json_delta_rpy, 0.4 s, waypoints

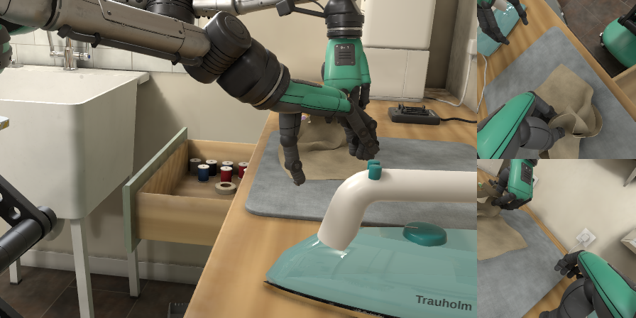R 633 -50 260, 29 16 -94, 82 47 34, 73, tips 15 3 125, 21 91 126, 4 91 125, -12 91 122, -27 92 108. L 645 235 261, 2 48 -88, -9 88 47, 0, tips 16 -42 124, 22 -54 126, 3 -50 127, -12 -47 122, -28 -49 109. Camera 607 -720 471, -13 94 -31, 99 15 3

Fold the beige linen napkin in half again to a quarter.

{"right": {"position": {"x": 0.0, "y": 0.4, "z": 0.0}, "grip": 0.77, "thumb": {"thumb_x": 0.2, "thumb_y": 0.3, "thumb_z": 0.0}, "index": {"index_x": 0.0, "index_y": 0.1, "index_z": 0.0}, "middle": {"middle_x": 0.0, "middle_y": 0.1, "middle_z": 0.0}, "ring": {"ring_x": 0.0, "ring_y": 0.1, "ring_z": 0.0}, "little": {"little_x": -0.1, "little_y": 1.1, "little_z": -0.4}}, "left": {"position": {"x": 1.4, "y": -3.3, "z": -0.8}, "rotation": {"roll": -0.4, "pitch": -0.3, "yaw": -0.6}, "thumb": {"thumb_x": 5.7, "thumb_y": -40.9, "thumb_z": -25.1}, "index": {"index_x": -3.3, "index_y": 25.3, "index_z": -13.1}, "middle": {"middle_x": 2.8, "middle_y": 15.4, "middle_z": -8.6}, "ring": {"ring_x": 0.0, "ring_y": -0.8, "ring_z": 0.0}, "little": {"little_x": 0.1, "little_y": -0.8, "little_z": 0.0}}}
